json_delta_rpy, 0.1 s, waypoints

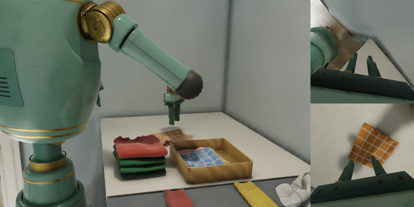R 402 -319 870, 0 0 -100, -100 -4 0, 50. L 374 88 887, 30 0 -95, 91 -30 29, 30. Base. Camera -654 -786 1222, 86 46 -24, 47 -88 1

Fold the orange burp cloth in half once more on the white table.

{"right": {"position": {"x": 0.0, "y": 10.6, "z": -3.8}, "rotation": {"roll": -0.4, "pitch": 0.7, "yaw": 11.6}}, "left": {"position": {"x": 0.0, "y": 0.1, "z": 0.0}, "rotation": {"roll": -0.3, "pitch": -0.2, "yaw": 0.0}}}
